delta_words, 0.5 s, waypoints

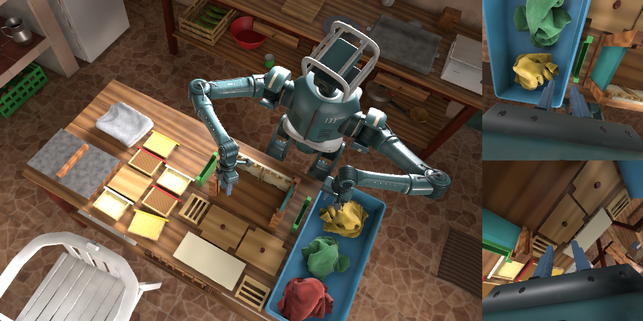R 18 1312 585, -1 94 -33, 43 -29 -85, 34. L 433 1276 536, -1 100 0, -88 -1 48, 30. Base. Camera 1548, 5 88 48, 100 -6 0

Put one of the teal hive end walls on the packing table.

R away 70 tipaway 9 ccw 18 tipleft 2 L left 1 tipaway 0 B500500500
